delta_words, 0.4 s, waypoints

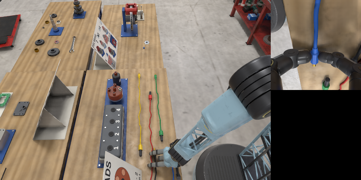R 158 1067 400, -2 97 26, -100 -2 0, 11, tips 0 -20 158, 30 117 163, 0 14 160, -30 105 171. Camera 1928, -3 77 64, 100 3 0

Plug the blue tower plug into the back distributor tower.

R right 1 up 14 tipright 1 close 11t500505497i500488508m500492496r500494503
